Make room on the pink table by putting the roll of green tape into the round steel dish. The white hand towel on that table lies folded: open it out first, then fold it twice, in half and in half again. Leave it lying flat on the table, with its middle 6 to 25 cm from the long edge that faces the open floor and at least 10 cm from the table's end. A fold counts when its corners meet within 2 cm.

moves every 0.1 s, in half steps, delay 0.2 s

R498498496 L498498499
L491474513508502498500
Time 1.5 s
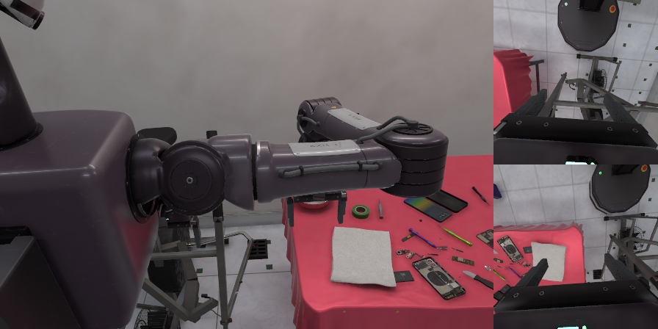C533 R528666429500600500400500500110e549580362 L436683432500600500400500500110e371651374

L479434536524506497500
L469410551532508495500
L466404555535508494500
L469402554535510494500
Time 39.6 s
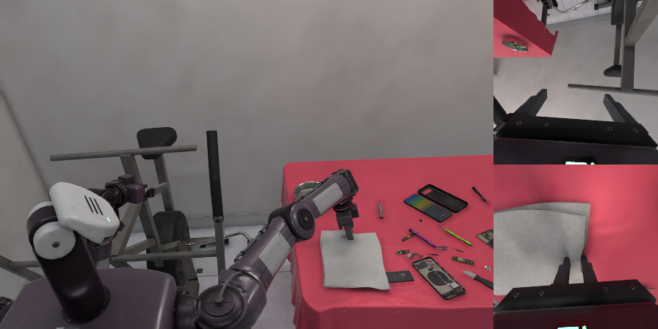C533 R568739491525597496513500599016e512661422 L409666486532537587406500534110e375723395

R496506495500500500492
R497506493500500500492
R498506496500500500495
hold
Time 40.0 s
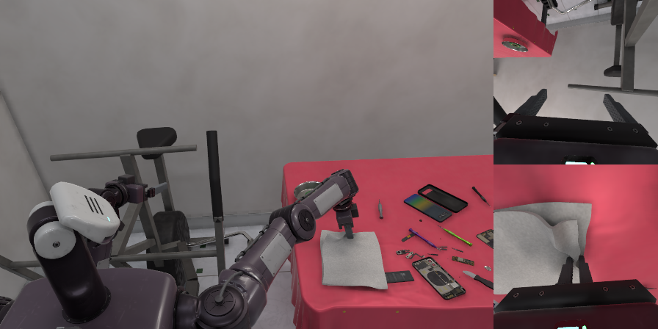C533 R568739491525597496513500599006e513661422 L409666486532537587406500534110e375723395

hold
hold
hold
hold
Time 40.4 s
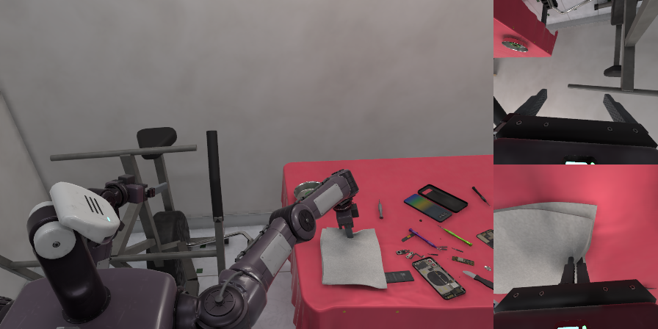C533 R568739491525597496513500599003e513661422 L409666486532537587406500534110e375723395

hold
hold
hold
hold
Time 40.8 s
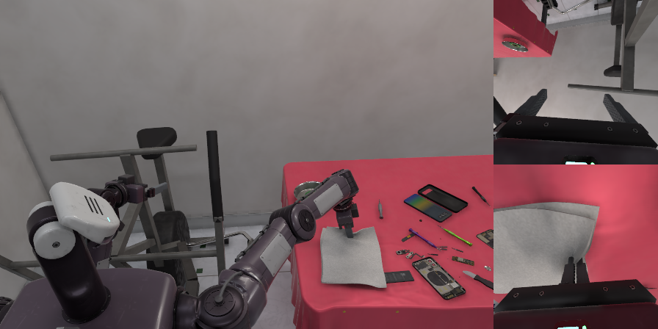C533 R568739491525597496513500599003e513661422 L409666486532537587406500534110e375723395

R498506506508500498500
R500506526521500497500
R501504542531502497500
R501502549537502495500
R502498552537500495500
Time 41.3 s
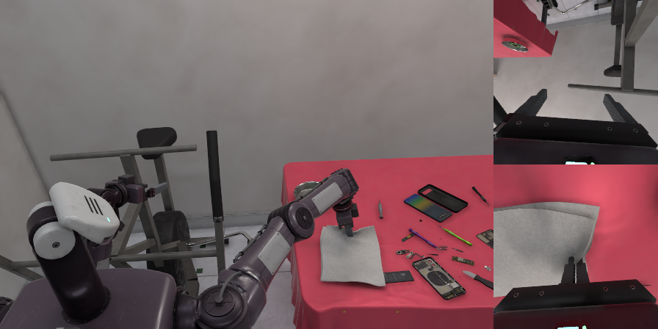C533 R568739494526597503513493599003e511660423 L409666486532537587406500534110e375723395

R502494552537500495500
R502492547537500495500
R502488544536500493500
R500488536529500495500
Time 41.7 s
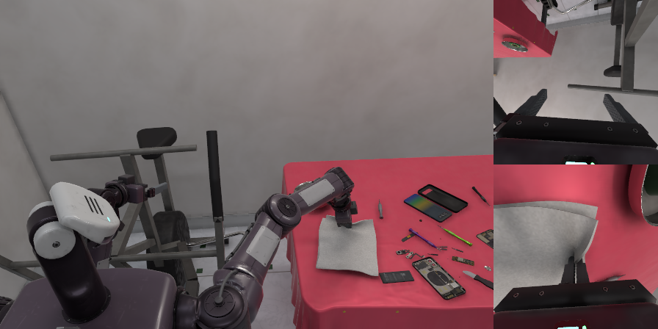C533 R570738505529592527513468594003e503657427 L409666487532537587406500534110e375723395

R498492518516500498500
hold
hold
hold
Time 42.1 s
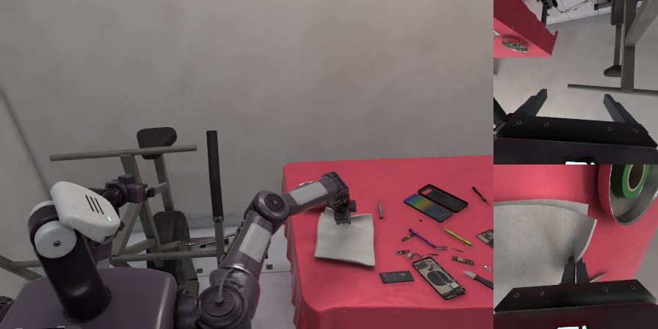C533 R570736512532584544512450586003e497657429 L409666487532537587406500534110e375723395

R498466489
R500436478
R495420463498500499500
R493420452493500500500
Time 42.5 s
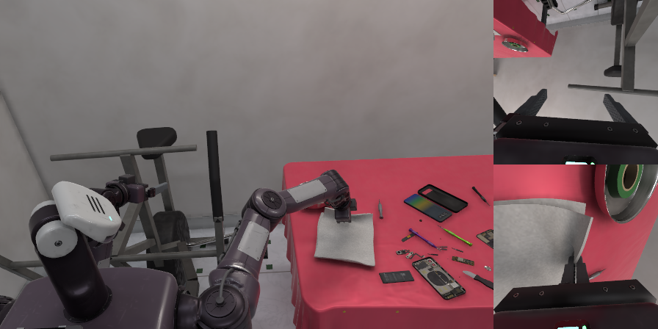C533 R570732511532584544512450586003e496655429 L409666487532537587406500534110e375723395

R491420441489502502500
R490422431487502501500e472442491
R489424423486500500500
R487432417484500502500
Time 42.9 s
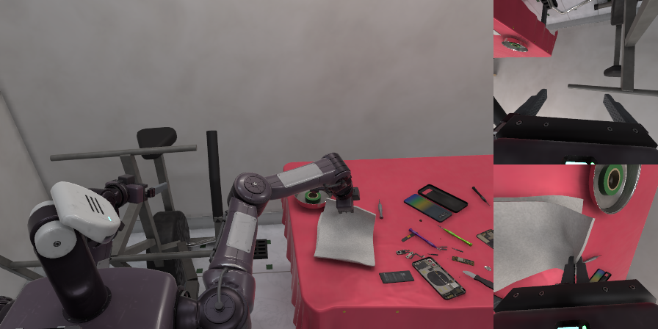C533 R569715500532586540513455588003e488643430 L409666487532537587406500534110e375723395

R486446409484500502500
R486460402486500503500
R486470395486500503500
R485476392484500502500e472478491
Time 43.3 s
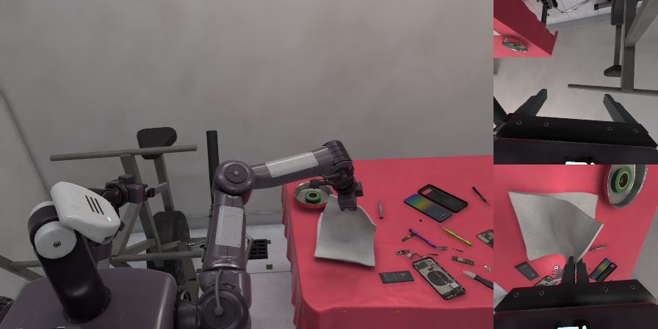C533 R566701482531590531513464592003e479632427 L409666486532537587406500534110e375723396

R485488392486500503500
R484500394489500502500
R486514395
R486524395
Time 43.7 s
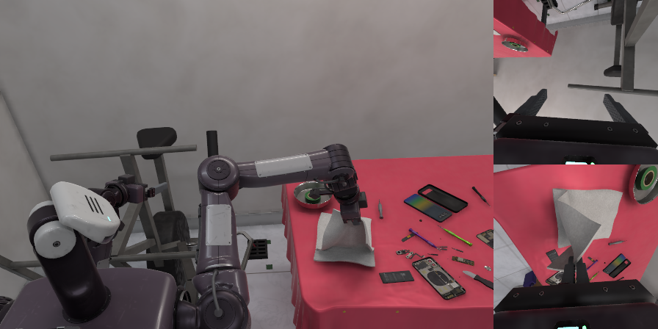C533 R563697459530593523513472595003e472627425 L409666486532537587406500534110e375723395

R486530395e487506501
R485532399e494504501
R485538406e501510506
R487550415497502501500e511518509
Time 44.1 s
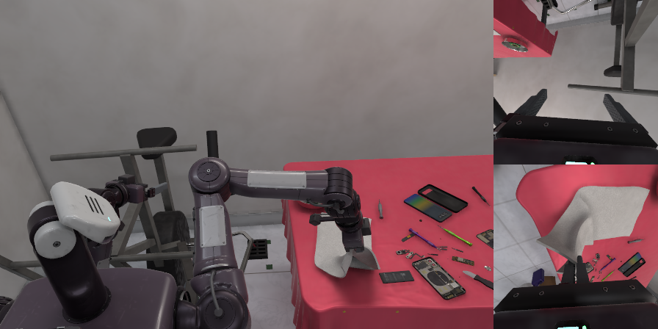C533 R560703437530593522513473595003e467628425 L409666487532537587406500534110e375723395

R489560426494502501500
R490566431494500501500
R491568437494500501500
R492568440494500501500
